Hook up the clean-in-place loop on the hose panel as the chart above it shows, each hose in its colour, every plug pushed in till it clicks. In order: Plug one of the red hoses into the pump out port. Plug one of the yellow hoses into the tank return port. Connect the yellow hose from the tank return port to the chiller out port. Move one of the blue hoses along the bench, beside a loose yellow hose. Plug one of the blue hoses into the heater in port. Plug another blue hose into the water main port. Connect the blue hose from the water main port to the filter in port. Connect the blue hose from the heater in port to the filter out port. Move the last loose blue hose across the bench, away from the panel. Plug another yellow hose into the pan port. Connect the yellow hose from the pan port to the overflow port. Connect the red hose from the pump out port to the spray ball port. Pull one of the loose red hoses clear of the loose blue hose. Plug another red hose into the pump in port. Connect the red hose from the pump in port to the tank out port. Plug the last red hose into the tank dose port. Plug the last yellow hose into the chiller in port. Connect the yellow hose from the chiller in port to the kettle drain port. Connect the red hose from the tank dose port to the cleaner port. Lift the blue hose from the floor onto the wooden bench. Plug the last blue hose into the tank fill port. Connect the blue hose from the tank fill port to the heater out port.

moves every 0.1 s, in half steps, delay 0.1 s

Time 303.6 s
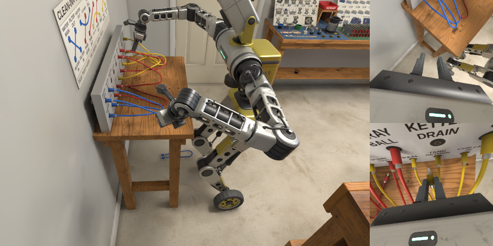C544 R428669589466594493482501598016e517617608 L488646402469583547583500556030e573622360

R496476511502510493500
R494482515502512496500
R493486516502512499500
R491488518502510499500
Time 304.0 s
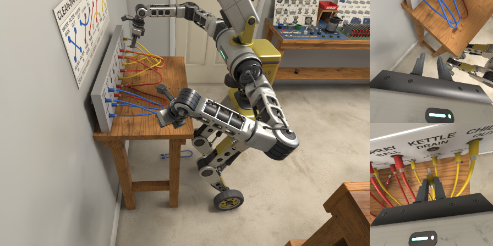C544 R427664591469595497490500599016e514615607 L488646402469583547583500556030e573622360

R493492511502506499500
hold
R500498500
hold
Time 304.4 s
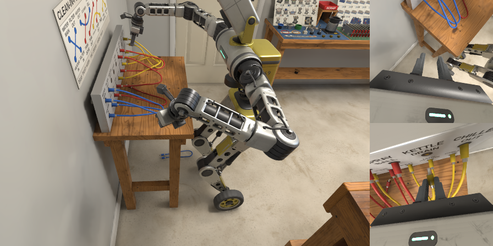C544 R426663593469595499494499600016e514615606 L488646402469583547583500556030e573622360

hold
R490500503499500493500
R480498504500500484500
R476498502502500483500
R480496501503500485500
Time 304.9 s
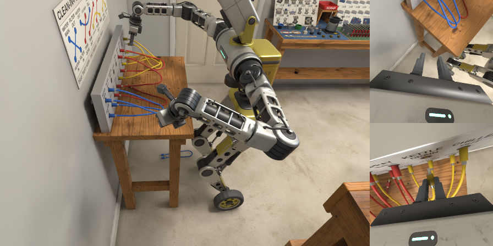C544 R423663593475597498494500600016e506614601 L488646402469583547583500556030e573622360

R488496502
hold
R501500502
hold
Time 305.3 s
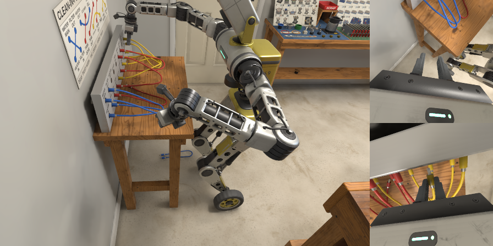C544 R420662594480598499494500600016e503613598 L488646402469583547583500556030e573622360

R500500500499498498500
R499502498
R497504497500500500500
R493504498
